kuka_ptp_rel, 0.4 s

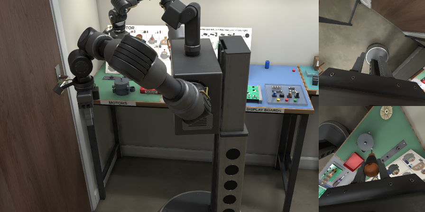R joints -13 129 12 115 -69 32 80, 390 -501 221, 0 -1 -100, 76 -65 0, 31. L joints 150 35 -125 117 -73 44 -10, 428 280 303, 0 0 -100, 13 -99 0, 39. Torso joints 655. Base. Camera 165 1321 962, 2 -86 -51, -100 1 -4

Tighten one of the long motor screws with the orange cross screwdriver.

R: PTP_REL {A1 -0.19, A2 0.00, A3 -0.15, A4 -0.33, A5 0.33, A6 0.23, A7 45.52}
R: GRIP(21.7)
L: PTP_REL {A1 -0.07, A2 0.09, A3 -0.01, A4 0.12, A5 0.06, A6 -0.13, A7 0.07}
SET_torso({t1 0.8})
